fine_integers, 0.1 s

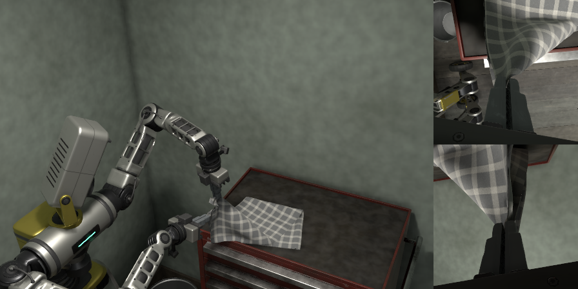R 355 300 1107, 20 96 -20, -98 18 -10, 2. L 363 370 1162, 4 13 -99, 95 -31 0, 2. Camera 1049 -747 2138, -44 74 -51, 87 49 -5
35461,29993,110670,-12560,13852,8985,196,36342,37008,116241,-24717,-17997,-1730,228

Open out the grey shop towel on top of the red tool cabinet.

35461,29993,111170,-12560,13849,8984,7,36342,37008,116741,-24721,-17991,-1728,0
